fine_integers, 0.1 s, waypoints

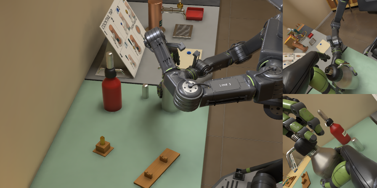R 440 105 89, -12 98 -14, 99 12 1, 67, tips 16 6 124, 21 88 125, 4 88 125, -13 89 121, -28 92 108. L 449 86 192, -1 0 -100, 17 99 -1, 96, tips 15 12 123, 24 -106 124, 6 -106 125, -10 -40 66, -21 -39 60. Base. Camera 25 1679 1226, 27 -77 -57, -95 -31 -2
43996,10461,8891,-12071,-13766,-10623,6666,1551,595,12374,2144,8763,12540,373,8759,12525,-1292,8877,12126,-2769,9194,10792,44923,8557,19249,-2621,-31180,80,9600,1472,1217,12288,2418,-10573,12430,615,-10639,12523,-989,-4024,6608,-2118,-3942,5969,0,0,0

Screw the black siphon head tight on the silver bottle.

43979,10365,8931,-12119,-13722,-10561,5150,1904,5299,11372,2057,6439,12429,461,7456,12334,-1238,8082,12064,-2769,8668,10945,48623,3295,19582,-211,-31389,64,9600,1476,1224,12286,2410,-10577,12458,608,-10660,12520,-994,-4016,6545,-2181,-3951,5926,-53,-37,0
